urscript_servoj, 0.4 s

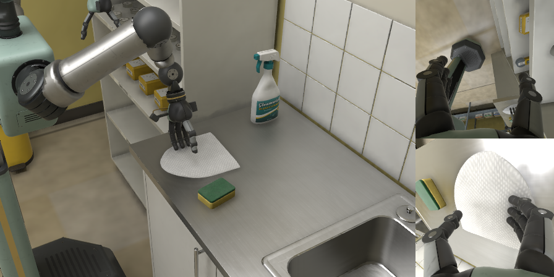R joints 130 27 -140 120 -75 13 80, 458 -309 955, 0 -43 -90, 6 90 -43, 86, tips 0 -53 145, 23 51 147, 0 51 147, -23 51 147. L joints 153 55 -135 115 -83 40 -66, 428 323 1108, -5 -13 -99, 90 -43 1, 126, tips 0 76 145, 23 -74 147, 0 -74 147, -23 -74 147. Torso joints 701. Camera -122 -1430 1875, 41 71 -58, 86 -50 0
servoj([2.2644, 0.4712, -2.4347, 2.0958, -1.3026, 0.2201, 1.4026]) # right
rq_move(82) # right
set_thumb([0.000, -0.053, 0.145]) # right
set_index([0.023, 0.051, 0.147]) # right
set_middle([0.000, 0.051, 0.147]) # right
set_ring([-0.023, 0.051, 0.147]) # right
servoj([2.6761, 0.9672, -2.3591, 2.0143, -1.4532, 0.6981, -1.1510]) # left
rq_move(0) # left
set_thumb([0.000, 0.076, 0.145]) # left
set_index([0.023, -0.074, 0.147]) # left
set_middle([0.000, -0.074, 0.147]) # left
set_ring([-0.023, -0.074, 0.147]) # left
set_torso([0.701])

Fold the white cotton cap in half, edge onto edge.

servoj([2.2498, 0.4360, -2.4041, 2.1190, -1.3071, 0.2230, 1.4429]) # right
rq_move(80) # right
set_index([0.023, 0.053, 0.146]) # right
set_ring([-0.023, 0.052, 0.146]) # right
